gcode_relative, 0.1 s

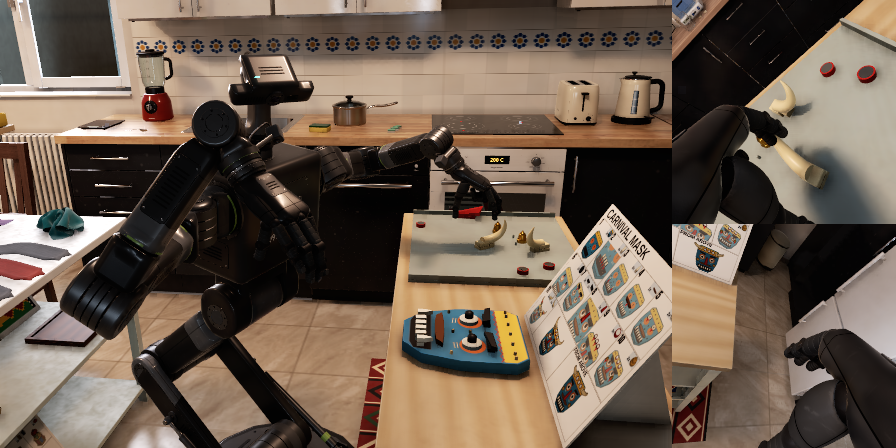R 380 -349 292, 0 0 -100, 100 0 0, 96, tips 15 -12 123, 21 106 124, 4 106 125, -13 107 122, -28 104 102. L 340 490 107, 3 1 -100, -93 -37 -3, 88, tips 15 5 124, 24 -98 126, 6 -98 125, -10 -40 66, -21 -39 60. Base. Camera 915 -985 651, -54 77 -34, 82 57 -3

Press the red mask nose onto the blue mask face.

T2 G91 G1 X-11.5 Y23.8 Z-1.8 A0.2 B-0.1 C-0.2 S88.0
